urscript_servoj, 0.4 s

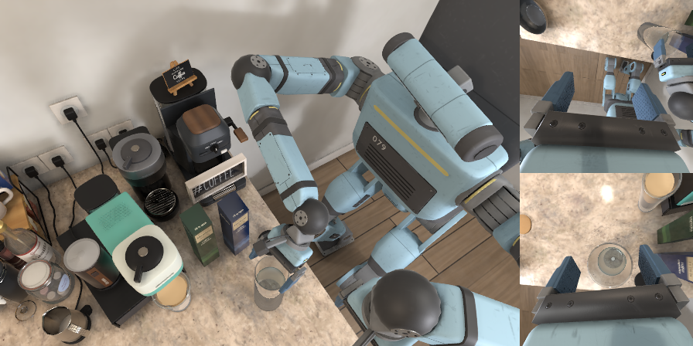R joints 113 7 -102 92 -105 71 80, 622 92 277, 60 11 -79, 18 -98 0, 94. L joints 131 43 -104 87 -61 106 -135, 578 299 468, 0 0 -100, 0 -100 0, 94. Torso joints 305. Camera 787 286 1076, -30 -46 -84, -86 52 2
servoj([1.9673, 0.1190, -1.7767, 1.6066, -1.8339, 1.2412, 1.4023]) # right
rq_move(0) # right
servoj([2.2879, 0.7441, -1.8092, 1.5162, -1.0604, 1.8545, -2.3578]) # left
rq_move(0) # left
set_torso([0.305])

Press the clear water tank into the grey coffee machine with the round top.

servoj([1.9236, 0.1137, -1.8080, 1.6204, -1.8901, 1.2154, 1.4413]) # right
